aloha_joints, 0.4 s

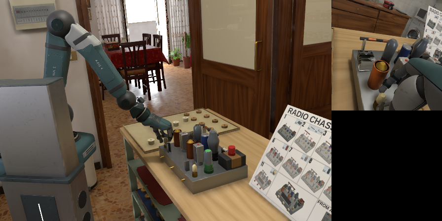R joints 77 6 146 -14 31, 184 -389 908, 33 -6 -94, -19 -98 -1, 9, tips 9 29 125, 22 61 126, 6 45 69. Torso joints 582. Base. Camera -944 -660 1422, 92 21 -32, 20 -98 -8
[1.337, 0.113, 2.556, -0.242, 0.543, 0.09, 0.009, 0.029, 0.125, 0.022, 0.061, 0.126, 0.006, 0.045, 0.069, 0.582, 0.000, 0.000, 0.000]

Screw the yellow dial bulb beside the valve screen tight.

[1.336, 0.113, 2.556, -0.242, 0.543, 0.00, 0.009, 0.043, 0.124, 0.023, 0.047, 0.123, 0.006, 0.045, 0.068, 0.582, 0.000, 0.000, 0.000]
